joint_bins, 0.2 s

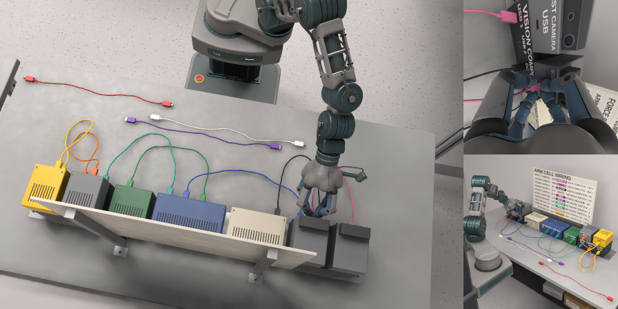R joints -73 42 34 98 21 8 69, 656 343 123, 69 0 -72, 47 -75 46, 14, tips 0 -23 156, 12 0 152, 0 10 152, -21 0 156. Torso joints 582. Base. Camera 927 152 1248, -33 -5 -94, -17 98 1

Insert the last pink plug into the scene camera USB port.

127 129 127 130 128 127 128 40 128 124 128 135 128 130 128 136 130 123 128 129 128 128 128 128
